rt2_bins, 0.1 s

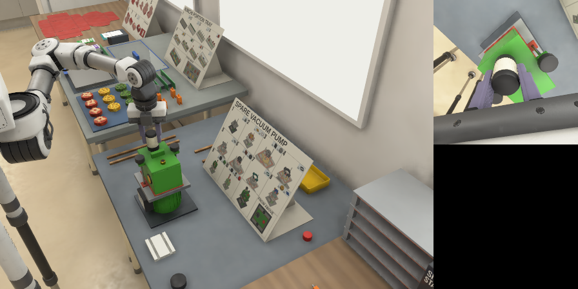R 575 23 257, 0 0 -100, 90 -44 0, 35. Base. Camera 312 -935 953, 36 71 -60, 88 -48 -3

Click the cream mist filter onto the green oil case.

0 128 128 127 128 128 128 255 128 128 128
